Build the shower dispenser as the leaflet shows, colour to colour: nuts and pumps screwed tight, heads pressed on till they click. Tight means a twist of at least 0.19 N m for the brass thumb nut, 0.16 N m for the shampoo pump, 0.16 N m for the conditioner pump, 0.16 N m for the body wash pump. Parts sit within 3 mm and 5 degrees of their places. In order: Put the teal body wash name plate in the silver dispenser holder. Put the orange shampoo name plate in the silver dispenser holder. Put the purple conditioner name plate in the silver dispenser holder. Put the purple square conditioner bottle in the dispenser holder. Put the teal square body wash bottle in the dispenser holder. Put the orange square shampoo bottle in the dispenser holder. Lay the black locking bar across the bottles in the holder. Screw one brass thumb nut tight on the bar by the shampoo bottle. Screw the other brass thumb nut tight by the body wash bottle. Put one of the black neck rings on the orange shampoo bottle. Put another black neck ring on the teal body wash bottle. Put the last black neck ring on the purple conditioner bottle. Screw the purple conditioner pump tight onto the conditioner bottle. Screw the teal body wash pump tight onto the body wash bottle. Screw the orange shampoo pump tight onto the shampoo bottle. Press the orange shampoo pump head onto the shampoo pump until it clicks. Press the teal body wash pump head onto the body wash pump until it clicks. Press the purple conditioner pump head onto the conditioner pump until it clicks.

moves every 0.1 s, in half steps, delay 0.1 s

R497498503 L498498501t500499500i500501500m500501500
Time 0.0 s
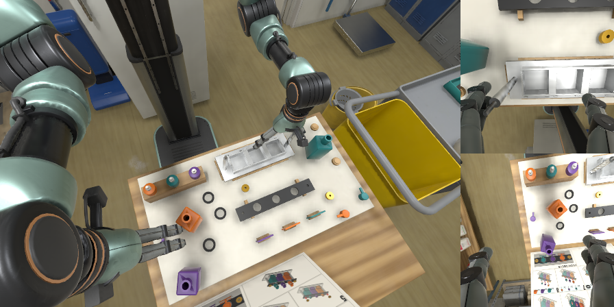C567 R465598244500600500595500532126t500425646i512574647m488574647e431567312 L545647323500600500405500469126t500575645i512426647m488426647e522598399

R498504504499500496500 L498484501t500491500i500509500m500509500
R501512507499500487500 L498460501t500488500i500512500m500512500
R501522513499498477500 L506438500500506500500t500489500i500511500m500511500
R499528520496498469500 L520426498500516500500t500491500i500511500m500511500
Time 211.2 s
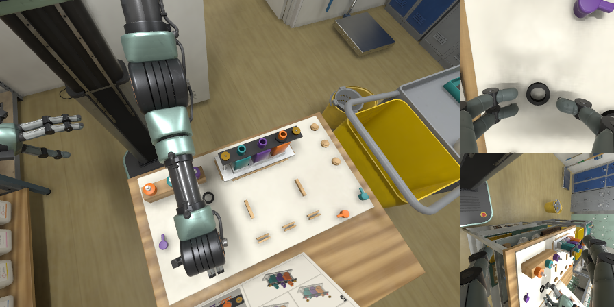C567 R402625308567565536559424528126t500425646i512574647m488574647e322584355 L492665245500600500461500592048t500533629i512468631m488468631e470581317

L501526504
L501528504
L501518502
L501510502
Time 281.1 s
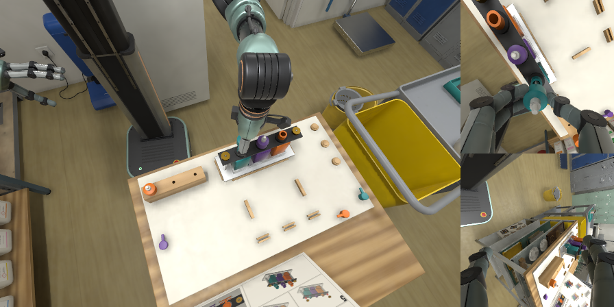C567 R380625347574565517564424511126t500425646i512574647m488574647e315584413 L515621309499600501479501402024t500520645i512480646m488478646e506579385

L498470501
L498474501
L498484501
hold
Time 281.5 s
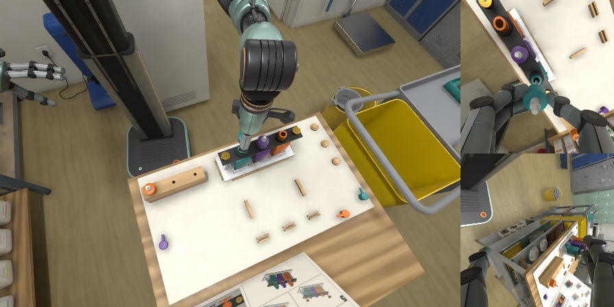C567 R380625347574565517564424511126t500425646i512574647m488574647e315584413 L515616309499600501479501402024t500520645i512480646m488478646e508577385

hold
L498512501498500504500
L498526501497500505500
L498540504
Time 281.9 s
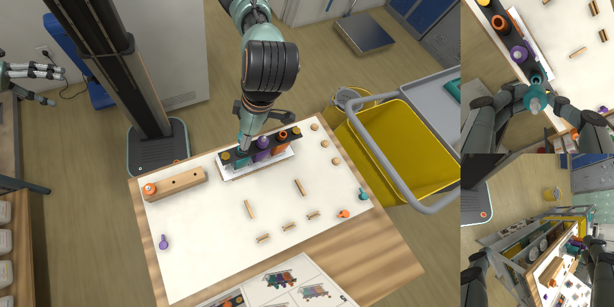C567 R380625347574565517564424511126t500425646i512574647m488574647e315584413 L515619309496600500479500402024t500520645i512480646m488478646e508577386

L497550503
L498552501
L497546500
L497530503
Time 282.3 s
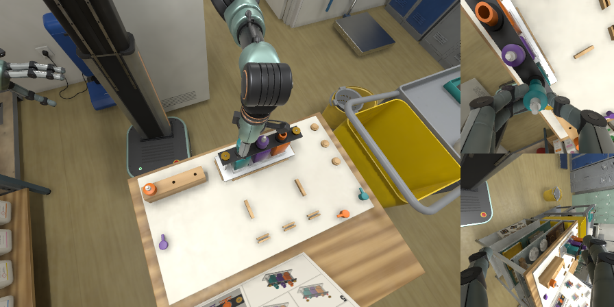C567 R380625347574565517564424511126t500425646i512574647m488574647e315584413 L515630309496600500479499402024t500520645i512480646m488478646e504581386

L497516503
L500512503
L498510501
L498508501i500509498m500514495
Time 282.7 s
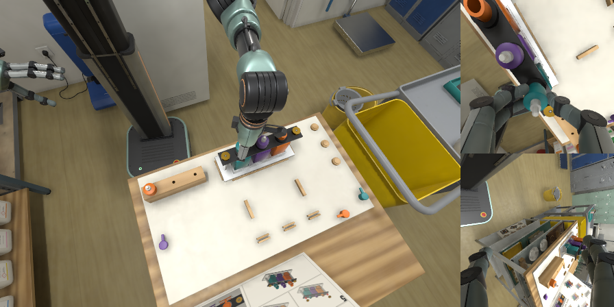C567 R380625347574565517564424511126t500425646i512574647m488574647e315584413 L515632309496600500479499402024t500520645i512481645m488478646e503582386

hold
hold
L501494502
L501484502
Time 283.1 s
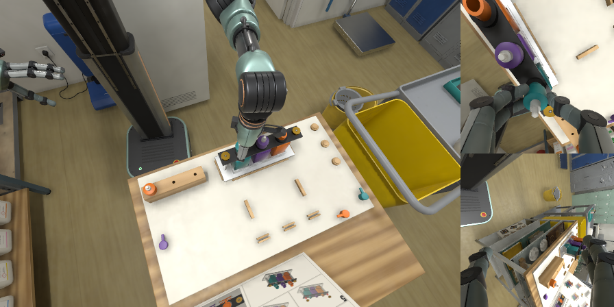C567 R380625347574565517564424511126t500425646i512574647m488574647e315584413 L515632309496600500479499402024t500520645i512480646m488478646e503582387

L498476501
L498470501
L497468503
L497468503
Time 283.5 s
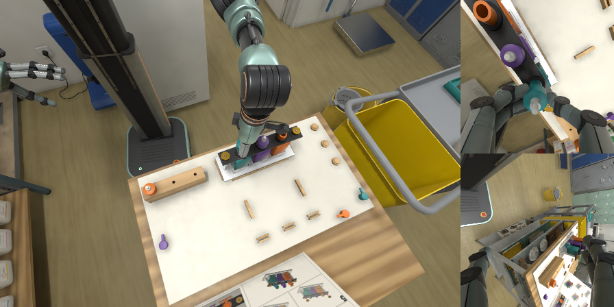C567 R380625347574565517564424511126t500425646i512574647m488574647e315584413 L515627309496600500479499402024t500520645i512480646m488478646e505580387

L498468501
L498470501
L498470501
L498470501
